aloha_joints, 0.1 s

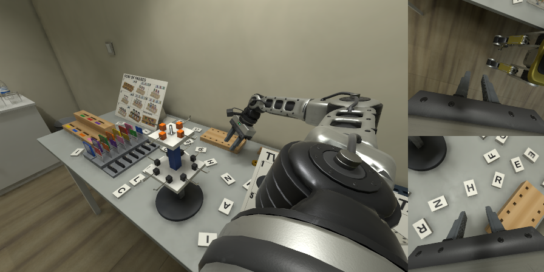R joints 99 107 -112 76 -64 64 -92, 298 -627 859, 39 22 -90, 77 -62 19, 44. L joints 123 47 -96 119 121 -85 -15, 341 124 1076, 1 -17 -98, -100 -5 0, 26. Torso joints 377. Base. Head -58 33. Camera 87 -76 1271, 45 -71 -54, -85 -53 0
[2.140, 0.821, -1.675, 2.075, 2.108, -1.491, -0.267, 0.23, 1.729, 1.860, -1.956, 1.323, -1.119, 1.124, -1.613, 0.40, 0.377, 0.000, 0.000, 0.000, -1.013, 0.573]

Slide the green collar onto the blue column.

[2.144, 0.820, -1.673, 2.072, 2.113, -1.496, -0.267, 0.23, 1.687, 1.938, -1.942, 1.365, -1.249, 1.160, -1.774, 0.40, 0.375, 0.000, 0.000, 0.000, -1.012, 0.573]
